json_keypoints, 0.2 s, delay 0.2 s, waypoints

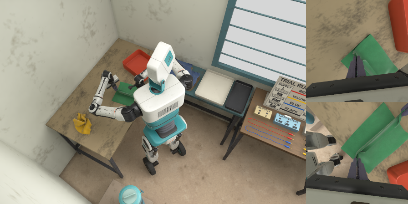R 330 13 895, 6 -1 -100, 96 -27 6, 5. L 515 168 895, 7 -16 -99, 8 -98 16, 3. Base. Camera -698 445 2596, 46 -24 -85, -53 -85 -4
{"right": {"points": [322.0, 14.6, 1014.3, 317.7, 16.6, 893.7, 341.5, 10.0, 895.3]}, "left": {"points": [506.1, 186.3, 1013.0, 515.7, 156.3, 896.6, 513.9, 178.9, 892.9]}, "base": [0.0, 0.0, 0.000]}

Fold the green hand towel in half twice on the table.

{"right": {"points": [310.4, 26.0, 996.5, 306.5, 27.7, 876.0, 329.6, 22.7, 877.5]}, "left": {"points": [501.4, 194.5, 997.9, 507.0, 169.0, 880.3, 506.3, 188.8, 877.7]}}
